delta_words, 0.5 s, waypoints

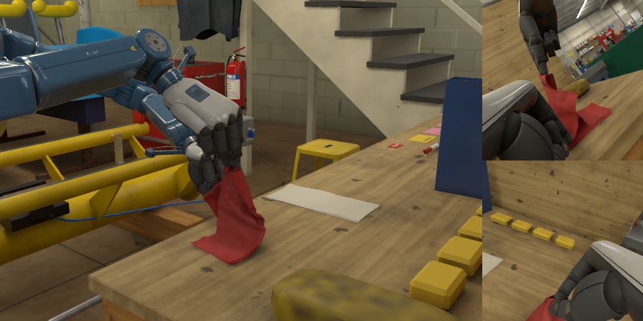R -24 292 1024, 24 94 25, 77 -3 -63, 0, tips 22 55 178, 24 74 179, 9 64 89, -14 61 79, -31 60 72. L -58 440 1135, 29 80 -52, -40 60 70, 0, tips 30 -63 114, 24 -68 177, 9 -62 106, -14 -57 94, -32 -55 85. Camera 1345, 0 28 96, 100 1 0

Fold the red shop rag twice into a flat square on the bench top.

R left 3 up 52 near 3 tipnear 1 ccw 6 tipleft 1t500513496i502488496m500500500r500500500l501500500 L right 0t500500500i500500500m500500500r500500500l500500500
